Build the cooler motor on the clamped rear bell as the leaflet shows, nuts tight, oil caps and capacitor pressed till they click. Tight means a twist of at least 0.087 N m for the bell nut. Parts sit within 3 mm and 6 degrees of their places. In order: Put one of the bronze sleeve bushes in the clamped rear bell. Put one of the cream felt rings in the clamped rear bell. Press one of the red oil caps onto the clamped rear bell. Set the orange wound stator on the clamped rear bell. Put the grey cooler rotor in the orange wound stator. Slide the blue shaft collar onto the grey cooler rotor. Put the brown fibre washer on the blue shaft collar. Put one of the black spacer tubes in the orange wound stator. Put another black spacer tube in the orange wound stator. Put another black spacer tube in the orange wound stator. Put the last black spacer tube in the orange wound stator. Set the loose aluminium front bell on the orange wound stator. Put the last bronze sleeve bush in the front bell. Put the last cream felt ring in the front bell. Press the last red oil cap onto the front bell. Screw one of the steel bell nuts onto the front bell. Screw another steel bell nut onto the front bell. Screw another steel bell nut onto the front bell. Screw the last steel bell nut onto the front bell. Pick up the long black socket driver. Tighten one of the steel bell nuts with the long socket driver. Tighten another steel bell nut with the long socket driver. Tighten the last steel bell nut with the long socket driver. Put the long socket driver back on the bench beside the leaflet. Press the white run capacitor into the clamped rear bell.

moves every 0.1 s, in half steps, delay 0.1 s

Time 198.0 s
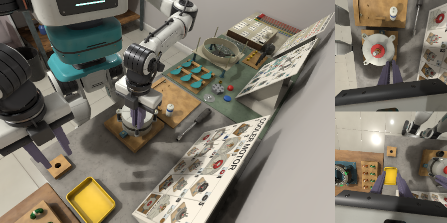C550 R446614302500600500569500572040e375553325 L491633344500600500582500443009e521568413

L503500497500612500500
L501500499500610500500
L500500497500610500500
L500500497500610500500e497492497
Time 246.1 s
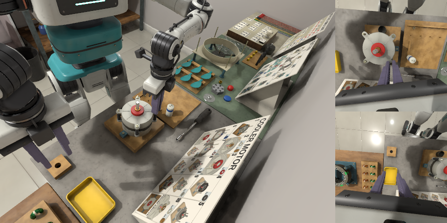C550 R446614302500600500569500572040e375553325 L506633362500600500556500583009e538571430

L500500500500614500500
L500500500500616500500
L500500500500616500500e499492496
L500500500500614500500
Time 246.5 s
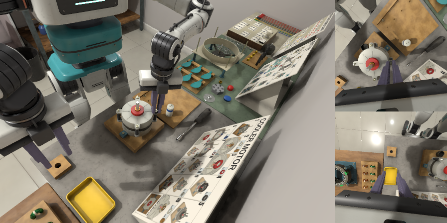C550 R446614302500600500569500572040e375553325 L506633362500600500599500511009e538570430

L500500500500614500500
L500500500500616500500
L500500500500616500500e500490500
L500500500500614500500
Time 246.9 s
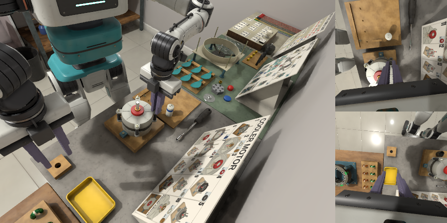C550 R446614302500600500569500572040e375553325 L506633362500600500579501439009e538570430

L500500500500614500500
L500500500500614500500
L500500500500614500500
L500500500499616501500e503494503
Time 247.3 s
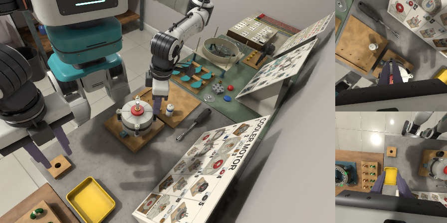C550 R446614302500600500569500572040e375553325 L506633362500600501494501400009e538569429

L500500500499616501500
L500500500500614500500
L500500500500614500500
L500500500499616501500e503492503
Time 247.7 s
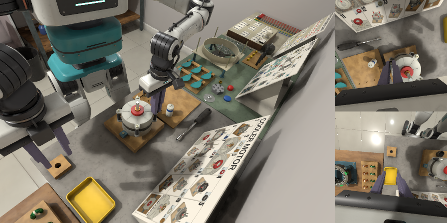C550 R446614302500600500569500572040e375553325 L506633362500600500426501432009e538568430

L500500500499616501500
L500500500500606500514
L500500500500566500507
L500500500500524500500
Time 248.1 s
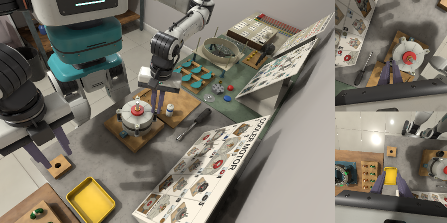C550 R446614302500600500569500572040e375553325 L506633362500600500401500517010e538567430

hold
hold
hold
L500500500500490500500
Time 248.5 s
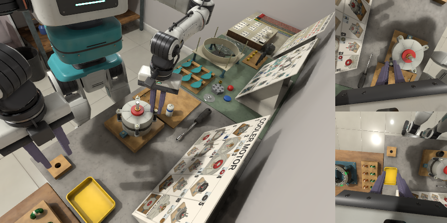C550 R446614302500600500569500572040e375553325 L506633362500600500402500521016e538568430

L500500500500450500500
L500500500500408500500
L500500500500390500500e500498500
L500500500500386500500
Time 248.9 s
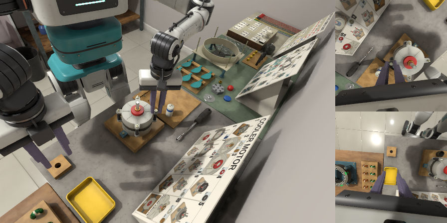C550 R446614302500600500569500572040e375553325 L506633362500600500401500485016e538568430

L500500500500386500500
L500500500500386500500e501498501
L500500500500384500500
L500500500501384499500
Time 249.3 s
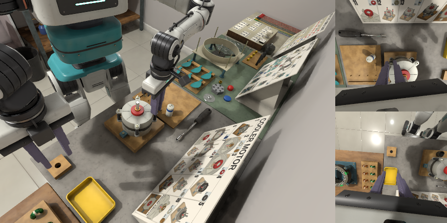C550 R446614302500600500569500572040e375553325 L506634362500600500447500415016e538568430

L500500500501386499500
L500500500500386500500
L500500500500384500500e500498500
L500500500500384500500
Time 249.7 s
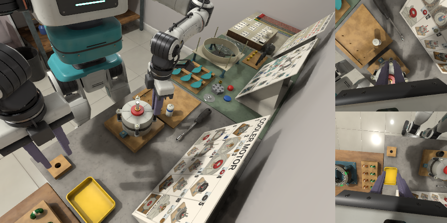C550 R446614302500600500569500572040e375553325 L506633362500600500542500409016e538569430

L500500500500386500500
L499502501500386500500
L500500500500386500500e500502500
L500498500500386500500
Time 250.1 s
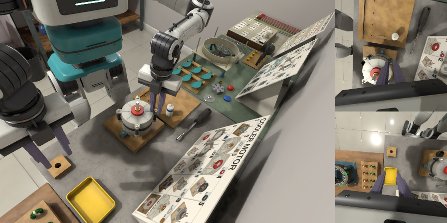C550 R446614302500600500569500572040e375553325 L506634362500600500596500473016e538570430

L500498500500384500500
L500500500500384500500e500502500
L500502500500386500500
L500500500500386500500
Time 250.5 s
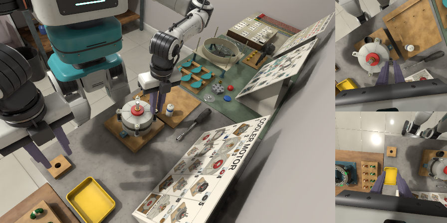C550 R446614302500600500569500572040e375553325 L506633362500600500588500548016e538570430

L500500500500386500500e500498500
L500500500499386501500
L500500500499384501500
L500500500501392501484
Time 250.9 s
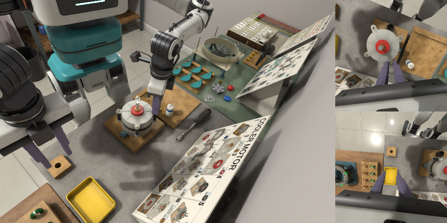C550 R446614302500600500569500572040e375553325 L506633362500600499510501600016e538571430

L500500500500434500500
L500500500500478500500
hold
L500500500500500500500
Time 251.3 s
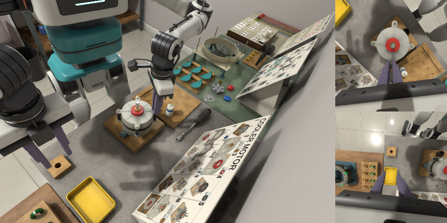C550 R446614302500600500569500572040e375553325 L506633362500600500469500595009e538572430

hold
hold
hold
L500500500500548500500e501494501
L500500500500596500500
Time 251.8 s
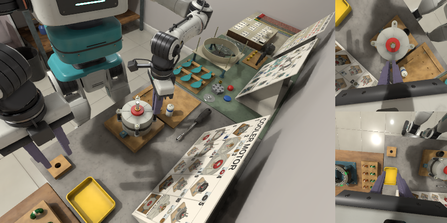C550 R446614302500600500569500572040e375553325 L506633362500600500474500596009e538572430

L500500500500614500500
L500500500500614500500e501494501
L500500500500614500500
L500500500500616500500
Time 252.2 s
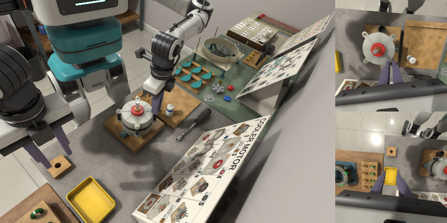C550 R446614302500600500569500572040e375553325 L506633362500600500555500583009e538571430

L500500500500616500500e501492501
L500500500500614500500
L500500500500614500500
L500500500500614500500
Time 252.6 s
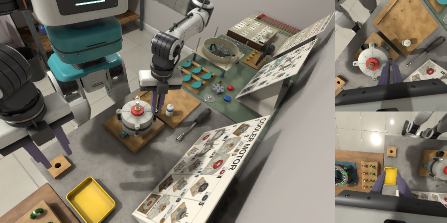C550 R446614302500600500569500572040e375553325 L506633362500600500599500511009e538570430

L500500500500614500500e500494500
L500500500500616500500
L500500500500616500500
L500500500500614500500
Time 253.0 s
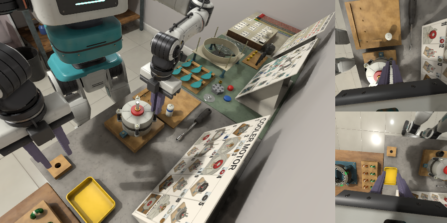C550 R446614302500600500569500572040e375553325 L506634362500600501579501439009e538569430

L500500500500614500500e501492501
L500500500499614501500
L500500500499614501500
L500500500500616500500
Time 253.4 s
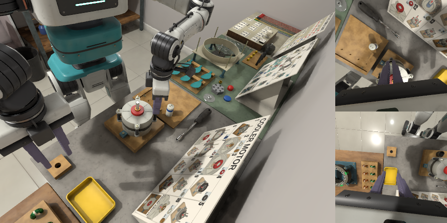C550 R446614302500600500569500572040e375553325 L506634362500600500494500400009e538568430

L500500500499616499500e501492501
L500500500500614500500
L500500500500614500500
L500500500500614500500
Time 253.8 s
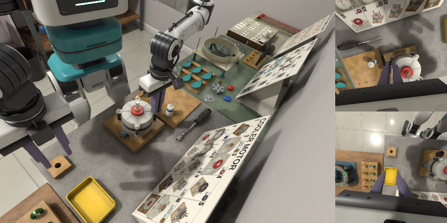C550 R446614302500600500569500572040e375553325 L506634362500600500420501441009e538568430

L500500500500614500500e500498500
L500500500500608500514
L500500500500568500507
hold
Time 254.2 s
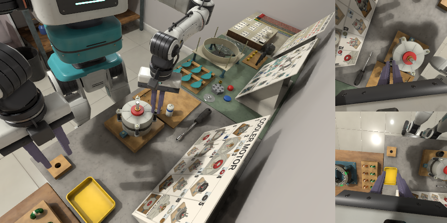C550 R446614302500600500569500572040e375553325 L506634362501600500401501517009e538568430

hold
hold
hold
L500500500500492500500
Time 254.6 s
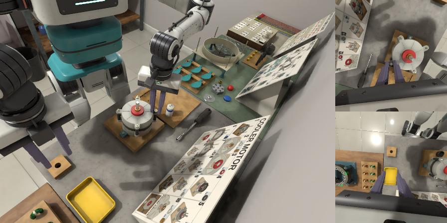C550 R446614302500600500569500572040e375553325 L506634362501600500402501520016e538568430

L500500500500452500500
L500500500500408500500e500498500
L500500500500390500500
L500500500500386500500
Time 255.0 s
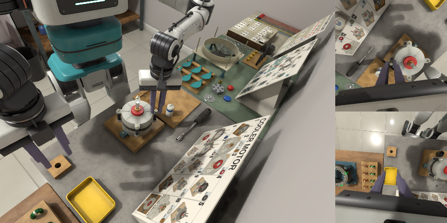C550 R446614302500600500569500572040e375553325 L506634362501600500401501485016e538568430

L500500500500384500500e500500500
L500500500500384500500
L500500500500386500500
L500500500500386500500e500502500
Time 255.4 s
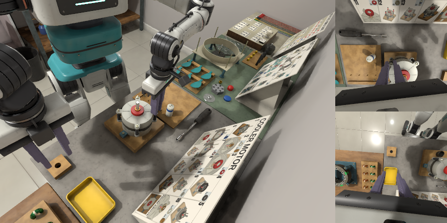C550 R446614302500600500569500572040e375553325 L506634362500600500458500409016e538568430

L500500500500386500500
L500500500500386500500
L499502501500384500500e500502500
L500500500500384500500
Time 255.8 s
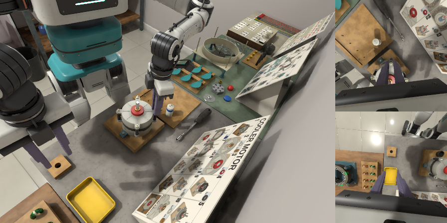C550 R446614302500600500569500572040e375553325 L506634362500600500542500409016e538569430

L500498500500386500500
L501500501501386501500e501498501
L500500500501386501500
L500500500500384500500
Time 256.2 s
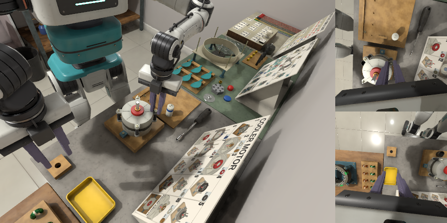C550 R446614302500600500569500572040e375553325 L506634362500600500593500463016e538569430

L500502500500384500500
L500500500500386500500
L500500500500386500500e500500500
L500500500501386501500
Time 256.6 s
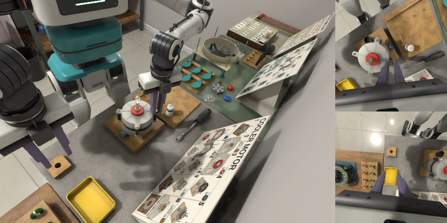C550 R446614302500600500569500572040e375553325 L506634362500600500588500548016e538571430

L500500500501386501500
L500500500500384500500e500502500
L500500500500384500500
L500500500500394500484
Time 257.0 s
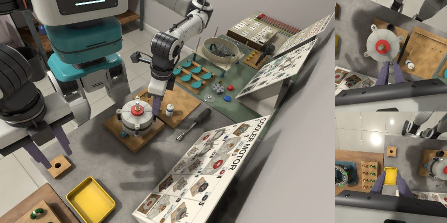C550 R446614302500600500569500572040e375553325 L506634362500600500520500598016e538571430

L500500500500434500500
L500500500500476500500
hold
L500500500
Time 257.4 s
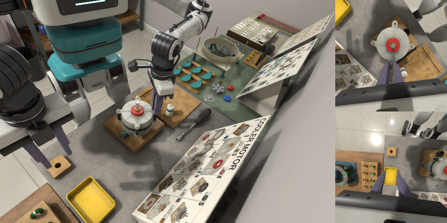C550 R446614302500600500569500572040e375553325 L506634362500600500468500595009e538572430

hold
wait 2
L500500500500550500500
L500500500500598500500e501492501
L500500500500612500500
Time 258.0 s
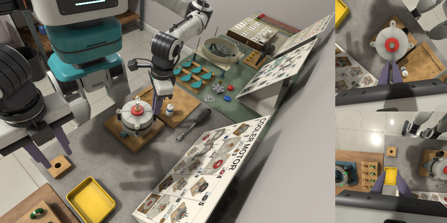C550 R446614302500600500569500572040e375553325 L506634362500600500483500599009e538572430

L500500500500614500500
L500500500500616500500e501494501
L500500500500614500500
L500500500500614500500
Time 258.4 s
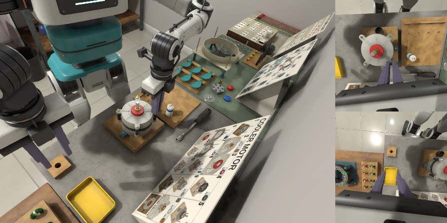C550 R446614302500600500569500572040e375553325 L506634362500600500564500577009e538571430

L500500500500616500500
L500500500500616500500e501492501
L500500500500614500500
L500500500500614500500
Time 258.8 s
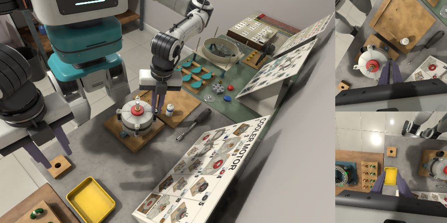C550 R446614302500600500569500572040e375553325 L506634362500600500600500500009e538570430

L500500500500614500500
L500500500500616500500e501490501
L500500500500616500500
L500500500500614500500
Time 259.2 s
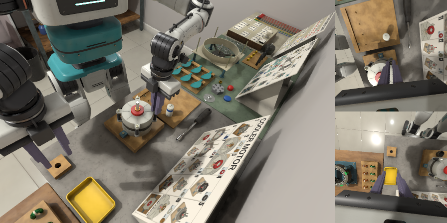C550 R446614302500600500569500572040e375553325 L506634362500600501564501423009e538569430

L500500500499614501500
L500500500499616501500
L500500500500616500500e500496500
L500500500500614500500
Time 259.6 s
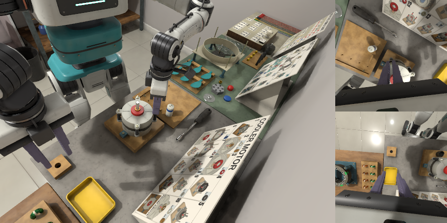C550 R446614302500600500569500572040e375553325 L506634362500600500483500402009e538569430

L500500500500614500500
L500500500500614500500e501492501
L500500500500614500500
L500500500499616501500
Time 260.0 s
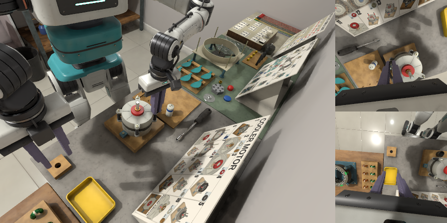C550 R446614302500600500569500572040e375553325 L506634362500600500414501450009e538568430

L500500500499608501514
L500500500500566500507
L500500500500522500500
hold
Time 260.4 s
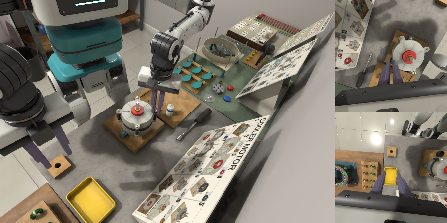C550 R446614302500600500569500572040e375553325 L506634362500600500402500519009e538568430

L500500500500500500500
hold
L500500500500492500500
L500500500500452500500e500496500
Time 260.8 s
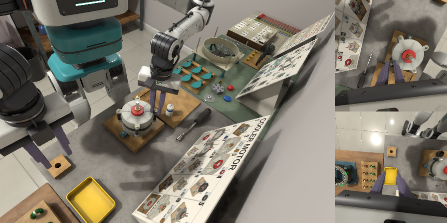C550 R446614302500600500569500572040e375553325 L506634362500600500402500521016e538568430

L500500500500408500500
L500500500500388500500
L500500500500386500500e500500500
L500500500500386500500
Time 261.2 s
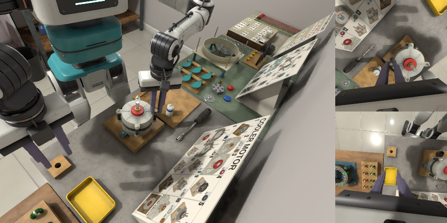C550 R446614302500600500569500572040e375553325 L506634362500600500407500464016e538568430

L500500500500384500500
L500500500500384500500e500500500
L500500500500386500500
L500500500500386500500
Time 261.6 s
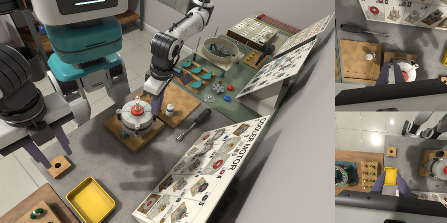C550 R446614302500600500569500572040e375553325 L506634362500600500468500405016e538568430

L500500500501386501500e500498500
L499500501501384501500
L500500500501384499500
L500500500501386499500
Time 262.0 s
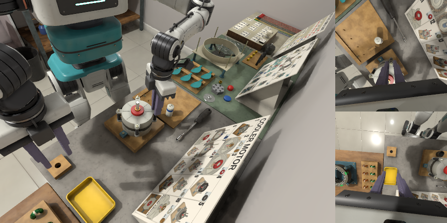C550 R446614302500600500569500572040e375553325 L506634362500600500552500414016e538568430

L500500500500386500500
L500500500500386500500e500502500
L500500500500384500500
L500500500500384500500
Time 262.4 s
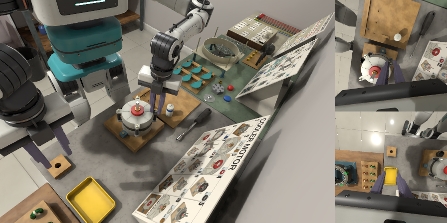C550 R446614302500600500569500572040e375553325 L506634362500600500599500484016e538570430

L500500500500386500500e500500500
L500500500500386500500
L500500500500386500500
L500500500500386500500e500502500
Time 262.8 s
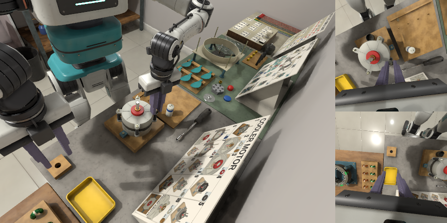C550 R446614302500600500569500572040e375553325 L506634362500600500575500566016e538570430

L500500500500384500500
L500500500500384500500
L500502500500394500484
L500500500500434500500
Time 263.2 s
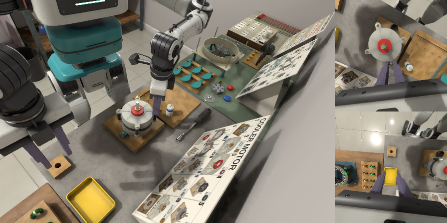C550 R446614302500600500569500572040e375553325 L506634362500600500509500600016e538571430

hold
hold
L500500500500500500500
hold
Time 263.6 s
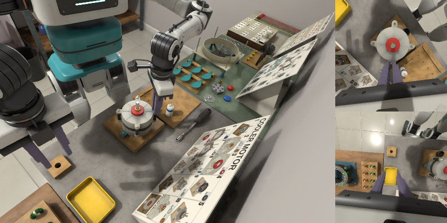C550 R446614302500600500569500572040e375553325 L506634362500600500469500595009e538572430

hold
hold
L500500500500548500500e503490503
L500500500500596500500
L500500500500614500500
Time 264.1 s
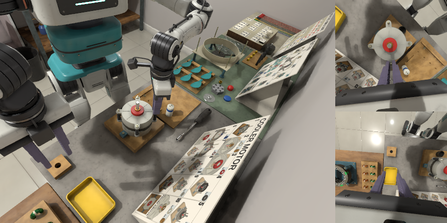C550 R446614302500600500569500572040e375553325 L506634362500600500483500599009e538571430

L500500500500614500500
L500500500500614500500e503490503
L500500500500614500500
L500500500500616500500
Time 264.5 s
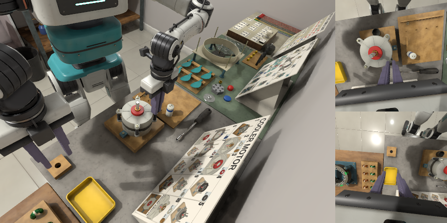C550 R446614302500600500569500572040e375553325 L506634362500600500564500577009e538570430

L500500500500616500500
L500500500500614500500
L500500500500614500500e500494500
L500500500500614500500
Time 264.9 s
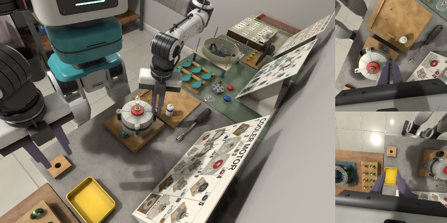C550 R446614302500600500569500572040e375553325 L506634362500600500600500500009e538570430

L500500500500614500500
L500500500500616500500e501492501
L500500500500616500500
L500500500500614500500
